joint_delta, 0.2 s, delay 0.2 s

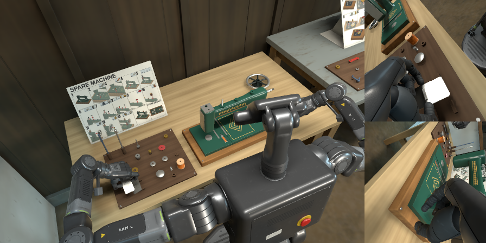R joints -8 57 36 121 -78 85 95, 364 -363 108, 50 3 -86, -5 100 0, 10, tips 15 29 124, 15 64 125, 6 43 75, -10 40 66, -22 39 59. L joints 57 88 -58 97 126 -75 -85, 369 410 59, 1 -3 -100, -6 100 -3, 21, tips 17 -21 107, 17 -70 108, 6 -45 64, -10 -42 57, -21 -41 52. Torso joints 205. Base. Camera -245 318 1036, 64 -18 -75, -36 -93 -8

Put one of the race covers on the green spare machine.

R500500500500500500500501t500500500i499501501m500500500r500500499l500500500 L513484519578472525599485t500496498i500506498m500500500r500500500l500500500 B500500500
